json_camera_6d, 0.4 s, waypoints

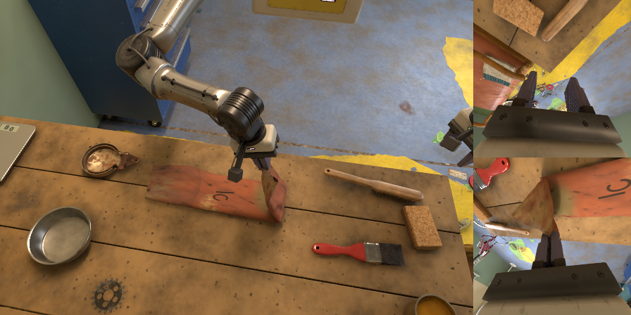R 65 9 759, 33 58 74, -92 3 39, 3. L 516 -16 739, 1 55 83, -33 -78 53, 50. Camera 802, -1 -56 -83
{"right": {"position": [0.065, 0.009, 0.759], "rotation": [-0.204, 0.816, -0.541, -0.920, 0.030, 0.391], "gripper": 0.003}, "left": {"position": [0.516, -0.016, 0.739], "rotation": [-0.945, 0.276, -0.177, -0.328, -0.785, 0.526], "gripper": 0.050}}

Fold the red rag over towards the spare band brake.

{"right": {"position": [-0.034, -0.006, 0.775], "rotation": [-0.207, 0.823, -0.528, -0.841, 0.126, 0.526], "gripper": 0.001}, "left": {"position": [0.516, -0.016, 0.739], "rotation": [-0.946, 0.272, -0.174, -0.323, -0.787, 0.527], "gripper": 0.050}}
